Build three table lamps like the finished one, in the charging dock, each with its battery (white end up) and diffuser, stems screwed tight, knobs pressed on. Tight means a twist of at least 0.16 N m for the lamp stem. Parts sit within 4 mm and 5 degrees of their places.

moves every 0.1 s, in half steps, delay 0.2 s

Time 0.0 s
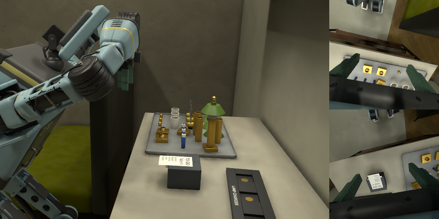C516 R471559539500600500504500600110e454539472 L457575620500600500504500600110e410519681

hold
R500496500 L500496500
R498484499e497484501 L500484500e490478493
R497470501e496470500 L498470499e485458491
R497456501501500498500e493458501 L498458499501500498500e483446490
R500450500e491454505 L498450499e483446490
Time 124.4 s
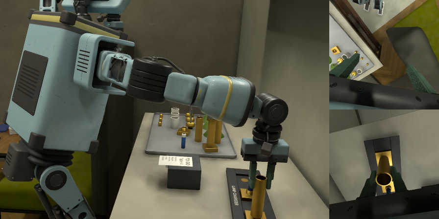C516 R570605450501600500401501515032e494533444 L440540666500600500436500577110e363476671

R500500500500570500500
R500500500501570498500
R500500500500556500500
R500500500500528500500
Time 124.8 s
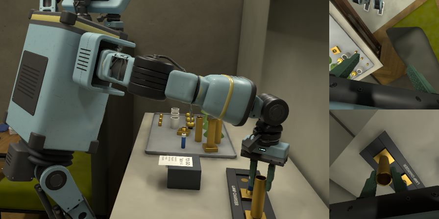C516 R570605450500600499423501563032e495532445 L440540666500600500436500577110e363476671

hold
hold
R500500500500500500517
hold
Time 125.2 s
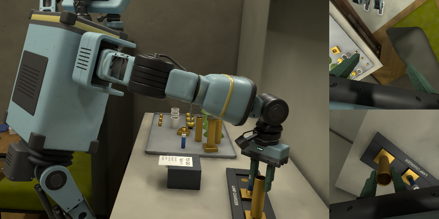C516 R570605450500600499431501572032e495532445 L440540666500600500436500577110e363476671

hold
hold
hold
hold
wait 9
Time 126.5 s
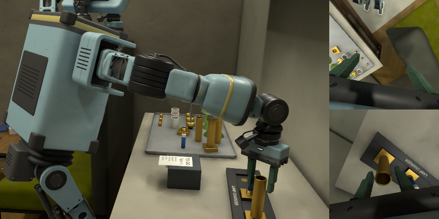C516 R570605450500600499431501572049e495532445 L440540666500600500436500577110e363476671

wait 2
R500500500500486500500
R500500500500462500500
R500500500500444500500
R498500499500438500500
R498500499500438500500
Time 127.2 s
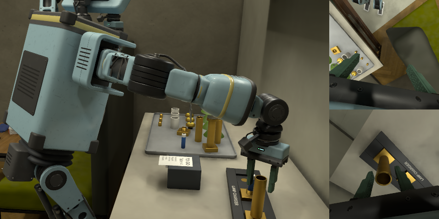C516 R570605450500600499416501554049e495531445 L440540666500600500436500577110e363476671

R500500500500438500500
R500500500500438500500
R501500498500438500500
R501500498500438500500
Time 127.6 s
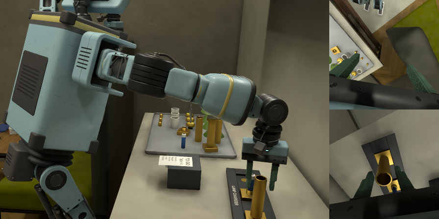C516 R570605450500600500400501510049e495531445 L440540666500600500436500577110e363476671

R500500500500438500500
R499500502500438500500
R500500500500438500500
R500500500500438500500
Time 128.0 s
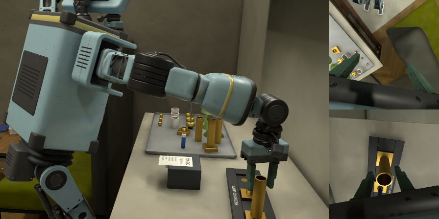C516 R570605450501600500407500464049e495530445 L440540666500600500436500577110e363476671

R500500500498438499500
R500500500498438499500
R500500500500438500500
R499500502500438500500
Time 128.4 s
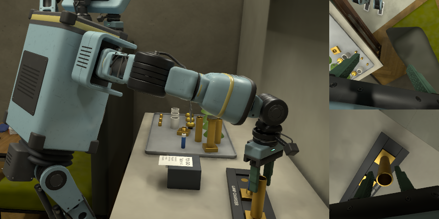C516 R570605450501600499433500426049e495530445 L440540666500600500436500577110e363476671

R499500502500438500500
R500500500500438500500
R501500498500440500500
R501500498500438500500
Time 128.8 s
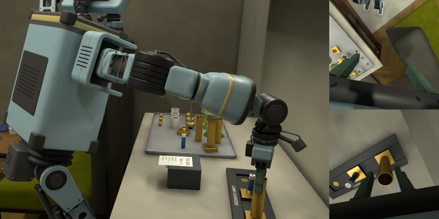C516 R570605450501600500473500404049e495530445 L440540666500600500436500577110e363476671

R500500500499438502500
R500500500499438502500
R500500500500438500500
R500500500500438500500
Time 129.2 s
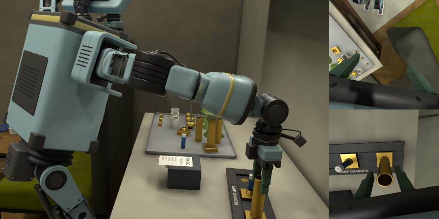C516 R570605450500600500519500402049e496529445 L440540666500600500436500577110e363476671

R500500500500438500500
R500500500500440500500
R500500500500452500500
R500500500500476500500
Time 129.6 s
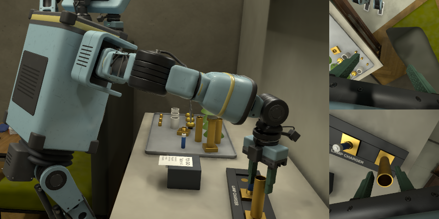C516 R570605450500600500561500421049e496529445 L440540666500600500436500577110e363476671

hold
hold
hold
hold
hold
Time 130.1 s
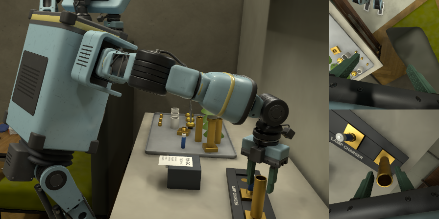C516 R570605450500600500569500427049e496529445 L440540666500600500436500577110e363476671

hold
R500500500500500500496
hold
R500500500500500500496
hold
R499500502500500500496
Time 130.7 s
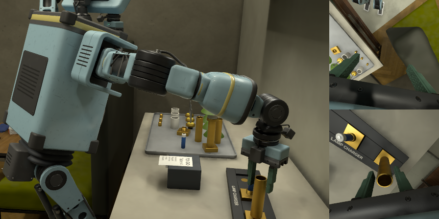C516 R570605450500600500569500427041e496529445 L440540666500600500436500577110e363476671

hold
R500500500500500500496
hold
R500500500500500500496
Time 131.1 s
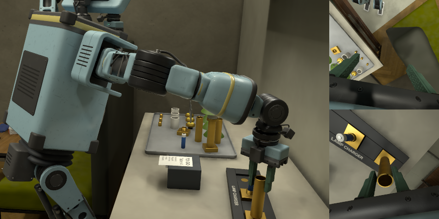C516 R570605450500600500569500427033e496529445 L440540666500600500436500577110e363476671

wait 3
R499500502500500500496
hold
R500500500
hold
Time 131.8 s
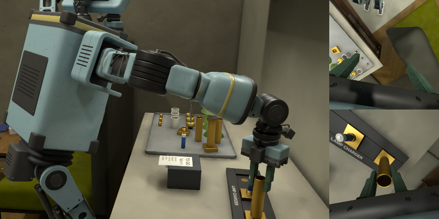C516 R570605450500600500569499427032e496529445 L440540666500600500436500577110e363476671

hold
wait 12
R500500500500516500500
R500500500500546500500
R500500500500566500500
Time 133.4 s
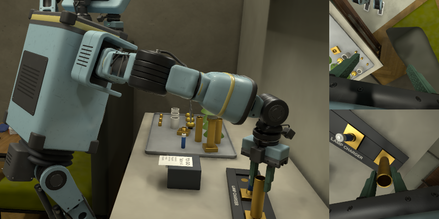C516 R570605450500600500568500427032e496529445 L440540666500600500436500577110e363476671

R499500502500572500500
R499500502500574500500
R500500500500574500500
R500500500500572500500
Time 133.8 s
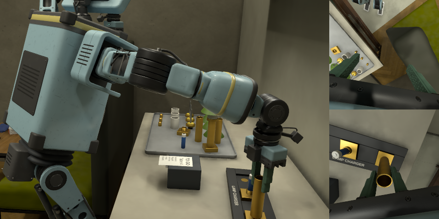C516 R570605450500600500526500403032e496528446 L440540666500600500436500577110e363476671

R500500500501572498500
R500500500501572498500
R500500500500572500500
R499500502500574500500
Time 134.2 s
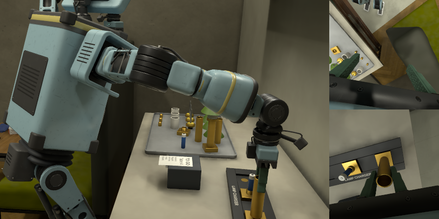C516 R570605449501600500473500404032e496526446 L440540666500600500436500577110e363476671

R500500500500574500500
R500500500501574498500
R500500500501574498500
R500500500500572500500
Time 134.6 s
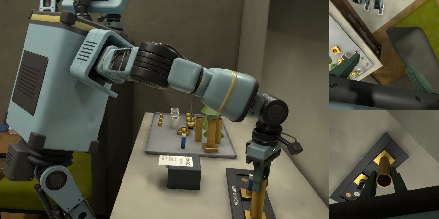C516 R570605449500600499427500432032e497524446 L440540666500600500436500577110e363476671

R500500500500572500500
R500500500501574498500
R500500500501574498500
R500500500501556498500
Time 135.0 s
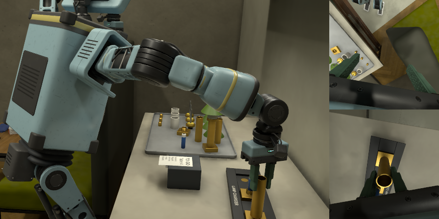C516 R570605449500600499402500481032e497523447 L440540666500600500436500577110e363476671

R500500500500526500500
hold
hold
R500500500501500498517e513466515
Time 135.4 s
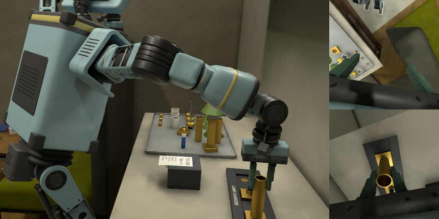C516 R570605449500600499401500513032e498522447 L440540666500600500436500577110e363476671

Re527436532
hold
hold
R500500500500500500500
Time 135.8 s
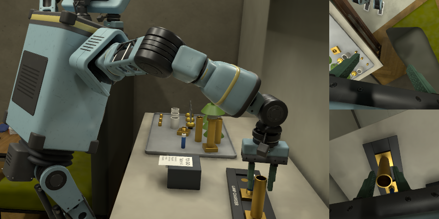C516 R570605449501600500401501513049e501514452 L440540666500600500436500577110e363475671

hold
hold
hold
hold
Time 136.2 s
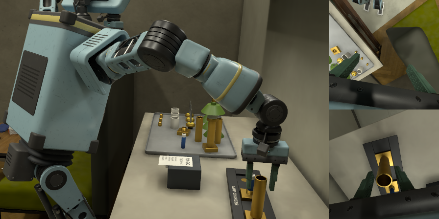C516 R570605449501600500401501513049e501514452 L440540666500600500436500577110e363475671

hold
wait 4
R500500500500500500496
hold
hold
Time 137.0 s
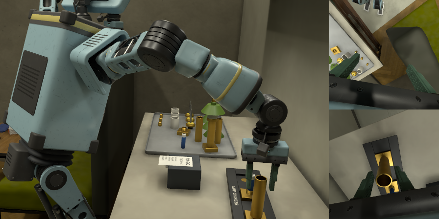C516 R570605449501600499401501513048e501514452 L440540666500600500436500577110e363475671

R500500500500500500496
hold
R500500500500500500496
hold
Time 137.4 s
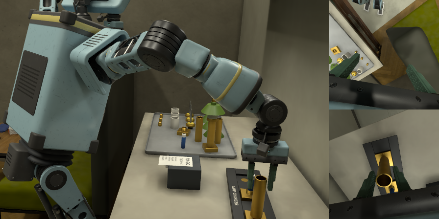C516 R570605449501600499401501513041e501514452 L440540666500600500436500577110e363475671

R500500500500500500496
hold
R500500500500500500496
hold
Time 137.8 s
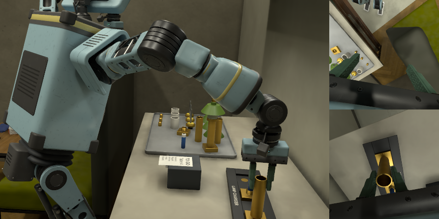C516 R570605449501600500401501513032e501514452 L440540666500600500436500577110e363475671

R500500500500500500496
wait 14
R500500500500508500500
R500500500500520500500
R500500500500528500500
R500500500500530500500
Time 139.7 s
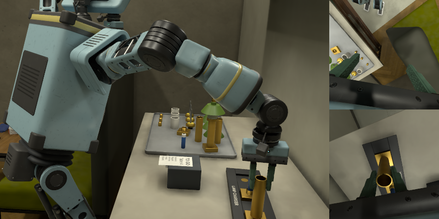C516 R570605449500600500402500519032e502514452 L440540666500600500436500577110e363475671

R500500500500530500500
R500500500500532500500
R500500500500532500500
R500500500501532498500
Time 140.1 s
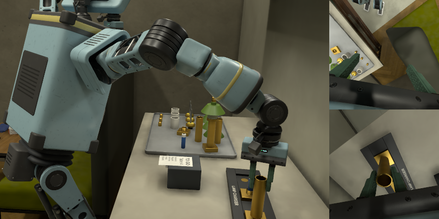C516 R570605449500600500409500541032e502513453 L440540666500600500436500577110e363475671

R500500500501530498500
R500500500500530500500
R500500500500530500500
R500500500500532500500
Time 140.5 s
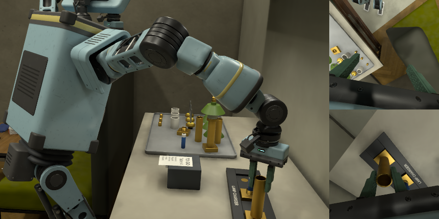C516 R570605449500600500421500561032e503512453 L440540666500600500436500577110e363475671

R502500501498532499500
R500500500500530500500
R500500500501530498500
R500500500501532498500
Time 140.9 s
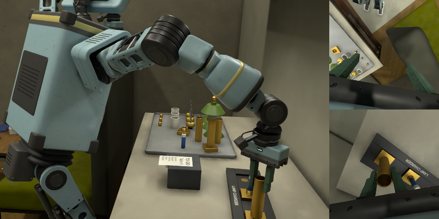C516 R570605449500600500437500578032e503511454 L440540666500600500436500577110e363475671

R500500500498532499500
R502500501500530500500
R502500501500524500500
hold
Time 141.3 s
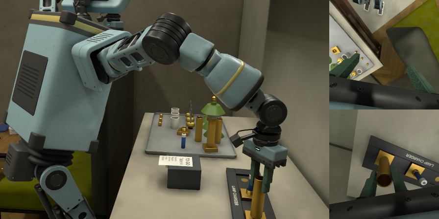C516 R570605449500600500457500590032e504510455 L440540666500600500436500577110e363475671

hold
hold
R500500500500514500500
R500500500501538498500
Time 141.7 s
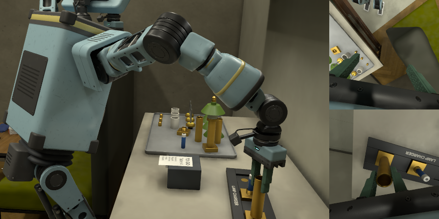C516 R570605449500600500462500592032e504510455 L440540666500600500436500577110e363475671

R500500500501556498500
R502500501500556500500
R502500501500544500500
R500500500498536499500
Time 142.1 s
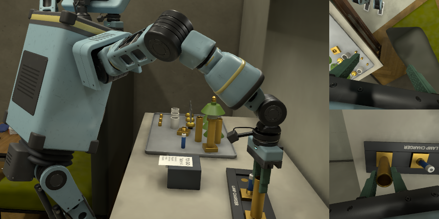C516 R570606449501600500495500600032e507506459 L440540666500600500436500577110e363475671

R500500500498534499500
R500500500499532502500
R500500500499532502500
R500500500500530500500
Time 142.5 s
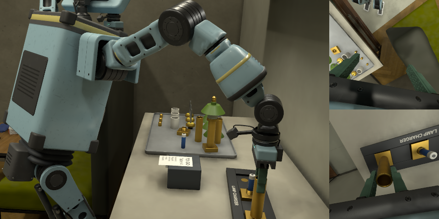C516 R570606449501600500521500598032e515500471 L440540666500600500436500577110e363475671

R500500500500528500500
R500500500500526500500
R500500500500526500500
R500500500499526502500
